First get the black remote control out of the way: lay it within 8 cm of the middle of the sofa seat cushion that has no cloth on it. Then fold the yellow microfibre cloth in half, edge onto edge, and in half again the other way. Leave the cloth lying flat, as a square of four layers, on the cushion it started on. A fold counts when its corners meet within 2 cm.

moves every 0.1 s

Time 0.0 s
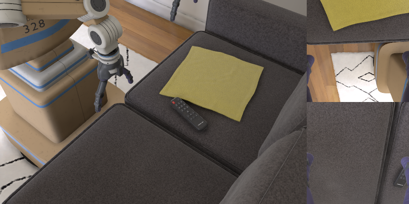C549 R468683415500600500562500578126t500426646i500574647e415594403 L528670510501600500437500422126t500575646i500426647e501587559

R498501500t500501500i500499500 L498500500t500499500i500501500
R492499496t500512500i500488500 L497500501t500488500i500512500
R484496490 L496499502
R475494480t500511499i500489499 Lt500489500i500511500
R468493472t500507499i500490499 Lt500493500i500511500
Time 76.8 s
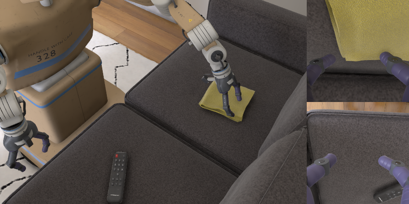C549 R411699368500600500562500578061t500460646i500539647e357623361 L570716433542588478547500589068t500543646i500458646e507646492

L464454532503500507500t500501500i500502500
L459468536504500509500t500495500i500505500
L457476537505500509500
L458478536505500509500i500502500e499476521
L460479535505500509500e495474518
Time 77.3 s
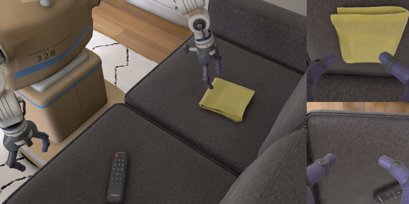C549 R411699368500600500562500578061t500460646i500539647e357623361 L550700450531594483547500588061t500539646i500462646e513628512

L464482531505500509500e491474513
L472486524504500507500
L481491517503500505500
L490497509
hold
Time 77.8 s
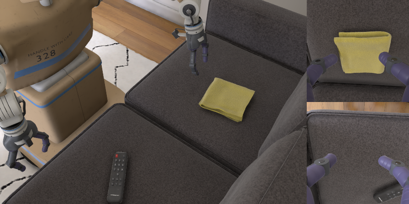C549 R411699368500600500562500578061t500460646i500539647e357623361 L541695458523596487548500588061t500539646i500462646e510619521

hold
hold
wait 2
L498502502
hold
hold
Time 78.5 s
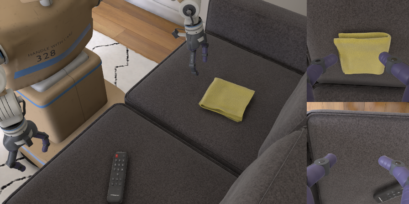C549 R411699368500600500562500578061t500460646i500539647e357623361 L540695459523597488547500588061t500539646i500462646e510619521

L498501501
hold
hold
hold
hold
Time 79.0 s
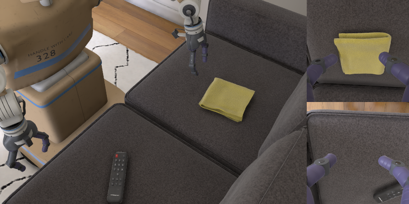C549 R411699368500600500562500578061t500460646i500539647e357623361 L540695459523597488547500588061t500539646i500462646e510619521

hold
hold
hold
hold
hold
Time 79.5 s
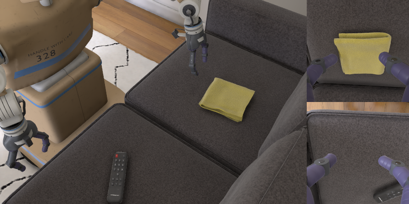C549 R411699368500600500562500578061t500460646i500539647e357623361 L540695459523597488547500588061t500539646i500462646e510619521

done
